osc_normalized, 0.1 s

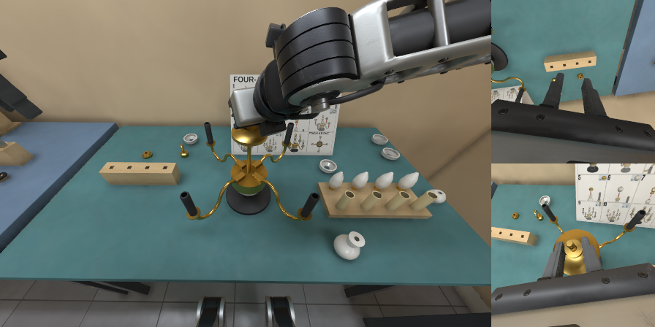R 433 -10 282, 67 25 -70, 34 -94 0, 27. L 364 352 353, 20 9 -98, 32 94 15, 30. Base. Head 0 46. Camera 121 0 473, 70 0 -72, 0 -100 0

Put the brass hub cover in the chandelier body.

[0.001, 0.000, -0.090, 0.000, 0.000, 0.000, 1.00, 0.000, 0.000, 0.000, 0.000, 0.000, 0.000, 0.45, 0.000, 0.000, 0.000, 0.000, 0.000]
